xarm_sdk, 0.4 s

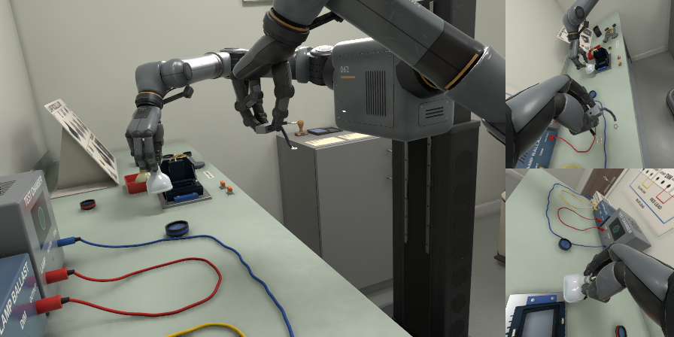R 652 -113 116, 1 -1 -100, 58 81 0, 12, tips 17 32 123, 25 62 124, 6 59 125, -14 43 56. L 514 232 228, 0 -1 -100, -42 91 0, 15, tips 17 -30 123, 25 -61 125, 6 -62 124, -14 -43 56. Base. Camera 784 790 322, -37 -89 -26, -91 41 -10
right.set_servo_cartesian([652.3, -113.1, 116.2, -179.9, 0.7, 144.6])
right.set_gripper_position(109)
right.move_thumb(16.7, 31.6, 123.1)
right.move_index(24.9, 61.8, 124.2)
right.move_middle(5.6, 59.0, 124.8)
right.move_ring(-13.5, 42.7, 56.2)
left.set_servo_cartesian([513.8, 231.9, 227.7, -179.8, -0.4, -155.1])
left.set_gripper_position(130)
left.move_thumb(16.9, -30.1, 123.1)
left.move_index(24.8, -61.0, 124.7)
left.move_middle(5.6, -61.5, 124.2)
left.move_ring(-13.6, -42.9, 56.1)
base.move(0.0, 0.0, 0.0)

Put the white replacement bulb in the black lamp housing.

right.set_servo_cartesian([629.7, -127.4, 123.5, -180.5, 0.7, 108.5])
right.set_gripper_position(0)
right.move_thumb(18.7, 51.2, 116.6)
right.move_index(23.9, 52.8, 121.2)
right.move_middle(5.6, 45.6, 117.9)
right.move_ring(-13.4, 42.6, 56.3)
left.set_servo_cartesian([520.6, 213.4, 227.4, -179.8, -0.4, -156.6])
left.set_gripper_position(4)
left.move_thumb(20.1, -49.1, 117.0)
left.move_index(24.7, -49.7, 120.7)
left.move_middle(4.6, -54.7, 121.4)
left.move_ring(-13.5, -43.0, 56.5)
base.move(-0.2, 0.0, 0.0)
